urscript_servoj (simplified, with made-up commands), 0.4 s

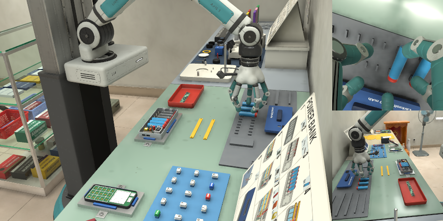R joints -6 44 85 -4 52 -55, 672 53 819, 0 -6 -100, 45 89 -5, 68, tips 0 -42 147, 40 -13 147, 24 33 147, -25 34 147, -40 -13 147. Torso joints 597. Base. Camera 972 -1015 1343, -46 77 -44, 87 48 -7
servoj([-0.1086, 0.7612, 1.4809, -0.0724, 0.9024, -0.9560])
rq_move(146)
set_thumb([0.000, -0.042, 0.147])
set_index([0.040, -0.013, 0.147])
set_middle([0.024, 0.033, 0.147])
set_ring([-0.025, 0.034, 0.147])
set_little([-0.040, -0.013, 0.147])
set_torso([0.597])
set_base([0.000, 0.000, 0.0000])

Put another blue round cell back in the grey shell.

servoj([-0.1092, 0.7760, 1.4783, -0.0692, 0.8842, -0.9561])
rq_move(145)
set_ring([-0.025, 0.034, 0.146])
set_base([0.000, 0.000, -0.0002])
